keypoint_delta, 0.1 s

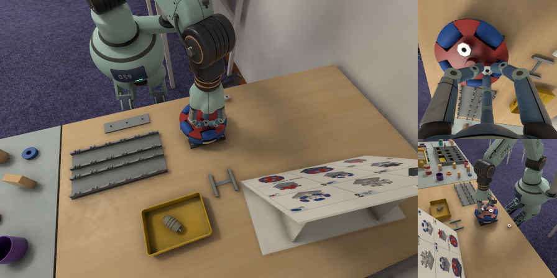R 5 475 340, 0 100 1, 7 1 -100, 16, tips 0 -15 147, 14 7 147, -14 7 147. Base. Camera 572, 2 86 50, 100 -3 0

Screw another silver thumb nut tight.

R499503500516500491483500506t500500500i496502500m502498499 B500500500
